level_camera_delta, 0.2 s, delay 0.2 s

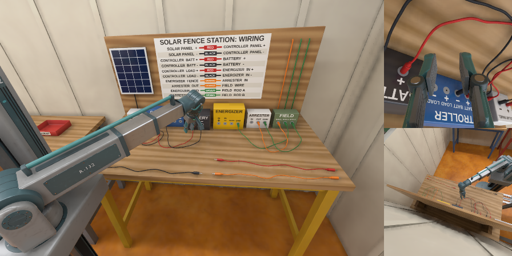R -49 575 879, -20 93 32, -84 0 -54, 28. Base. Camera 673, -3 54 84, 100 5 0

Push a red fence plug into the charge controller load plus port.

R590502414500457500500 B500500500
